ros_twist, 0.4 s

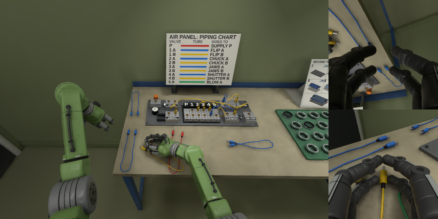R 576 80 27, 50 80 -33, 85 -53 0, 0, tips 18 -7 147, 18 6 147, -18 13 147, -18 -14 147. L 584 278 159, 28 -13 -95, 42 91 0, 21, tips 18 19 147, 18 -18 147, -18 -19 147, -18 18 147. Base. Head 0 46. Camera 114 1 741, 70 0 -72, 0 -100 0

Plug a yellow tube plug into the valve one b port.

right_twist: {linear: {x: 0.000, y: 0.000, z: 0.000}, angular: {x: 0.00, y: 0.00, z: 0.00}}
right_gripper: {position: 0.000}
right_thumb: {thumb_x: 0.000, thumb_y: 0.009, thumb_z: -0.001}
right_index: {index_x: 0.000, index_y: -0.010, index_z: -0.004}
right_middle: {middle_x: 0.000, middle_y: -0.008, middle_z: -0.002}
right_ring: {ring_x: 0.000, ring_y: 0.008, ring_z: -0.002}
left_twist: {linear: {x: 0.000, y: 0.000, z: 0.000}, angular: {x: 0.00, y: 0.00, z: 0.00}}
left_gripper: {position: 0.022}
left_thumb: {thumb_x: 0.000, thumb_y: 0.000, thumb_z: 0.000}
left_index: {index_x: 0.000, index_y: 0.000, index_z: 0.000}
left_middle: {middle_x: 0.000, middle_y: 0.000, middle_z: 0.000}
left_ring: {ring_x: 0.000, ring_y: 0.000, ring_z: 0.000}
cmd_vel: {linear: {x: 0.000, y: 0.000}, angular: {z: 0.000}}
head: {pan: 0.00, tilt: 0.00}
